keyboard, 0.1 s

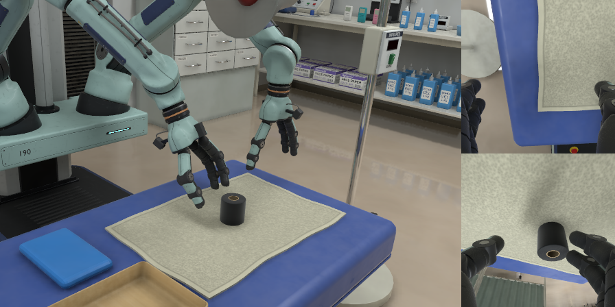R -18 478 1004, 45 88 -17, 38 -1 93, 90, tips 0 -60 177, 15 53 178, -15 53 178. L 149 480 1251, 0 100 0, -67 0 -75, 152, tips 0 92 177, 15 -91 178, -15 -91 178. Camera 569, 2 36 93, 100 -7 0

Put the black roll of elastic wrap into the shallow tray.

R> d3 r1 w3 q1 x2
